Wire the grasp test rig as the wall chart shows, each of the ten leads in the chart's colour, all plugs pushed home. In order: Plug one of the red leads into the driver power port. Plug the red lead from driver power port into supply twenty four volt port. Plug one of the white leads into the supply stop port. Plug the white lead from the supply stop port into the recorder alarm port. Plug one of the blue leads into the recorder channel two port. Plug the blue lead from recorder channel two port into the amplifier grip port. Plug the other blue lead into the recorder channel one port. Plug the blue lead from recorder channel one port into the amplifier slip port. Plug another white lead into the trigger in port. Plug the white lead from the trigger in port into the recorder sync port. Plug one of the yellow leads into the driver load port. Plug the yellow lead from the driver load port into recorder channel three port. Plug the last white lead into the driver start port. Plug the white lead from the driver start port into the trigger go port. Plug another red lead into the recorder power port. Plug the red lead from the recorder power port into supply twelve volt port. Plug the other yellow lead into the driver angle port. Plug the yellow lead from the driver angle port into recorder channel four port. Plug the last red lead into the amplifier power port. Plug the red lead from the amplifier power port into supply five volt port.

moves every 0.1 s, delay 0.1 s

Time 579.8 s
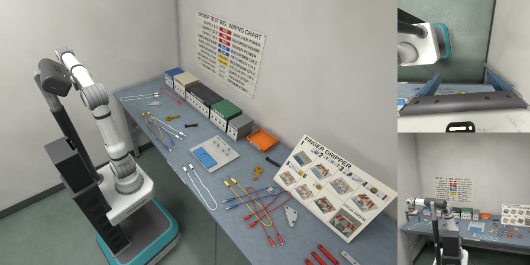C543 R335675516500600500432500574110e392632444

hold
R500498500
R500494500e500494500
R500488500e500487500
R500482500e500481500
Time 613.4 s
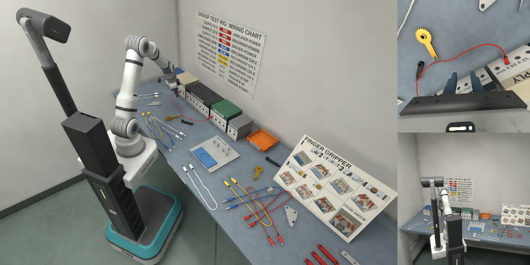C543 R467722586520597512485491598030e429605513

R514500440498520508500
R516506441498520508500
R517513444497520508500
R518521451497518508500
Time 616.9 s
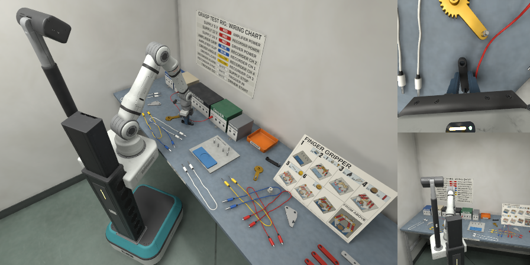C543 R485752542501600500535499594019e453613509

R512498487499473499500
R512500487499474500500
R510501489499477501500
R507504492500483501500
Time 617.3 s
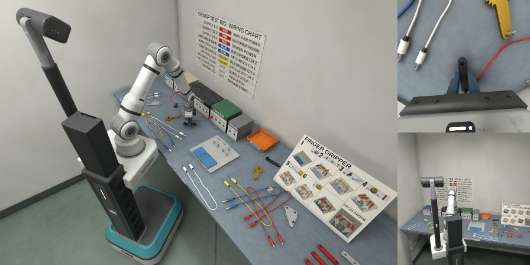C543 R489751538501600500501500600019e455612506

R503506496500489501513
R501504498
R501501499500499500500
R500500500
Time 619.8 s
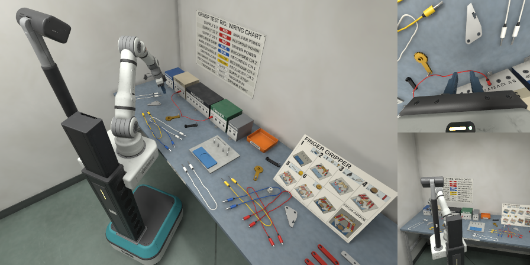C543 R440724600525597505479500598028e417609521

R464521544502499496500
R466521542502499496500
R469519539501499496500
R475516532501500497500
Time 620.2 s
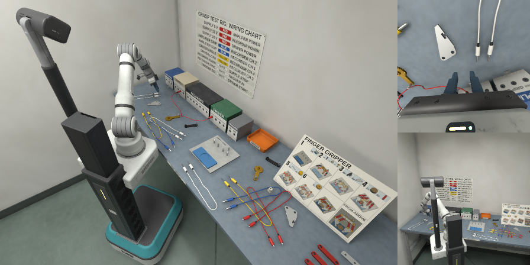C543 R424733619531595506478500598028e407623536

R481512523501500498500
R490506512
hold
hold
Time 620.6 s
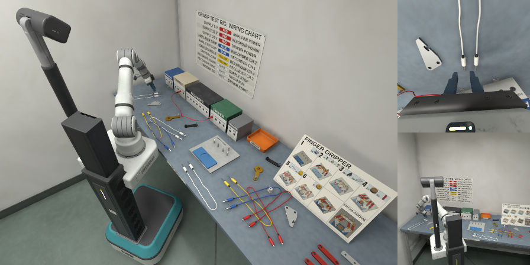C543 R418737627534594507478501598028e402633544

R500499500
hold
R500500500
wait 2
R500513500
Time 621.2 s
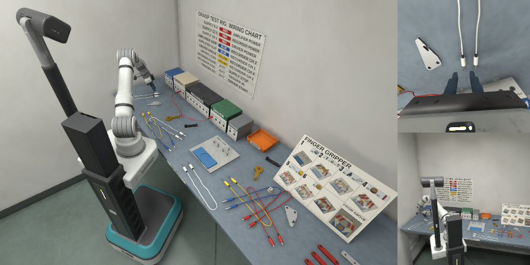C543 R418737628533594507478500598028e402633544

R500525499501501500500
R501530499501502500500
R500526500
R500520500
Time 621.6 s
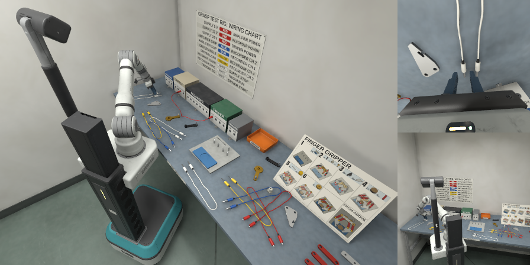C543 R418746627534594507480500598028e402638546

R500514500
R500509499
R500505500
R500502500
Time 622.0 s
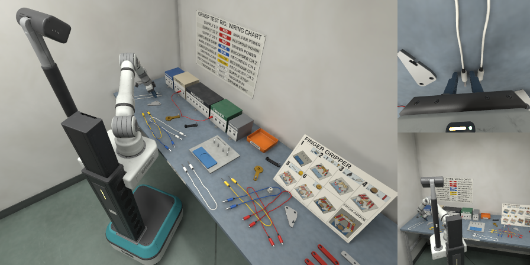C543 R418752627534594507480500598028e402642548

hold
R500501500500500500472
hold
hold
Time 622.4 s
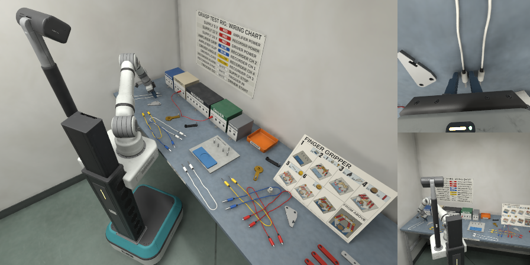C543 R418753627534594507480500598025e402642549

hold
hold
hold
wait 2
R501484501
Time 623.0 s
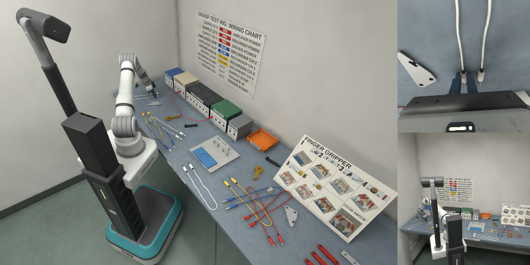C543 R418753627534594507480500598012e402642549

R501465501
R502449500500498500500
R502442500499497500500
R502438501499497500500
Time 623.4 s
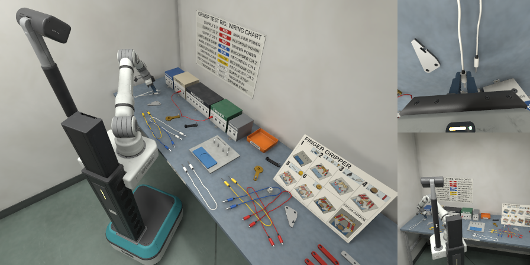C543 R418737628533594508478499598012e402635544

R502437502500497500500
R502437502500497500500
R502437501500496500500
R502437501500496500500
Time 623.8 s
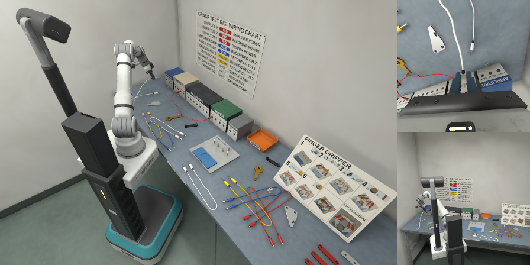C543 R419709628532594510473499596012e404623536

R502437501500497500500
R502438502499497499500
R503437501499496499500
R505437500500496500500
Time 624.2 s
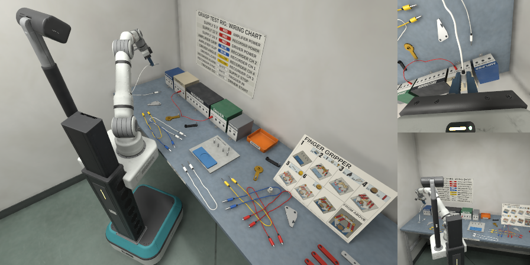C543 R420685629532594511468500595012e404616530

R507437499501497500500
R510439497502497500500
R515442493503497499500
R528457485501497499500
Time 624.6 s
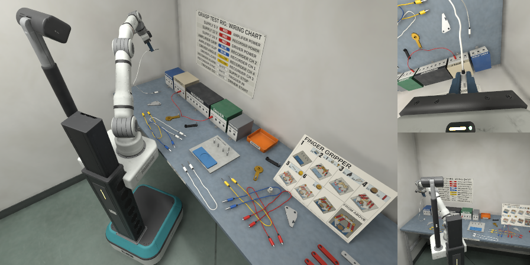C543 R424654628531594515462498593012e406613527

R538478478499496500500
R539510479498496500500
R534537481498497500500
R528553486498497500500
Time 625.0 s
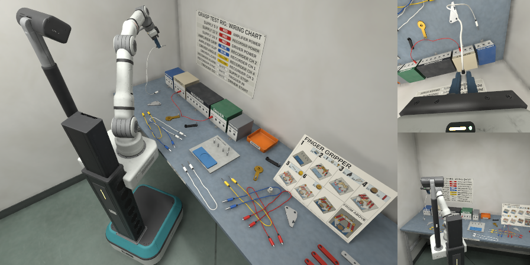C543 R439650619531594516457499590012e412606519

R523557490499496500500
R519559492500496500500
R516559493500496500500
R514560495500496500500
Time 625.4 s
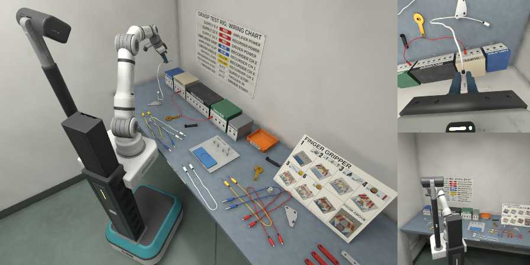C543 R449676615530594516452500588012e416604515

R513561497500497500500
R512562497500497500500
R511561498500496500500
R511561498501496500500
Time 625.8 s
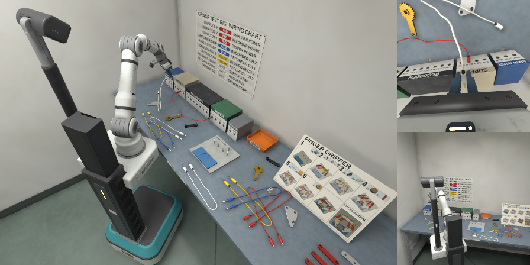C543 R455703613529594518448500585012e419608519

R511561498501496500500
R511558497500496500500
R510553497500497500500
R507543498500498500500
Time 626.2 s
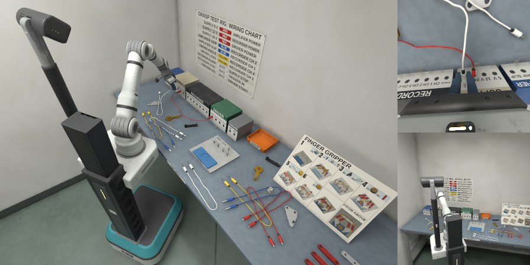C543 R460729613528594519443500582012e424616528

R506531499
R503517499
R501505499
hold
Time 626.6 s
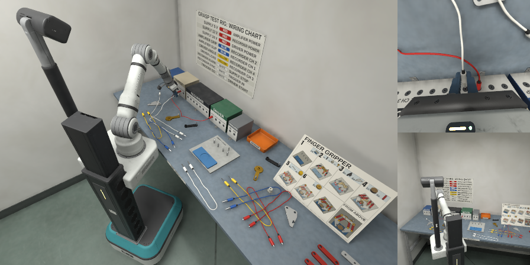C543 R462741612528594520442500581012e427623534

hold
hold
R504501503500500501500
R508503505
